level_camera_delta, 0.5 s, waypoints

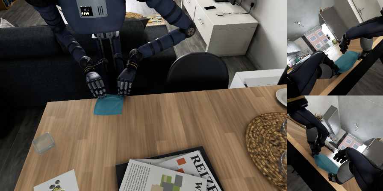R -230 692 678, 31 74 -60, 34 -67 -66, 49, tips 15 15 124, 21 79 125, 4 79 125, -12 80 122, -28 81 110. L -142 696 691, -22 85 -47, 24 52 82, 0, tips 12 -43 125, 20 -51 126, 4 -49 126, -13 -47 121, -27 -49 110. Camera 722, -2 72 69, 100 3 0

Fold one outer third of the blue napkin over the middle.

R499502501499500501488t501507500i500494500m500495500r500491500l500492500 L500500500t504479492i499514495m501506497r500500500l500499500
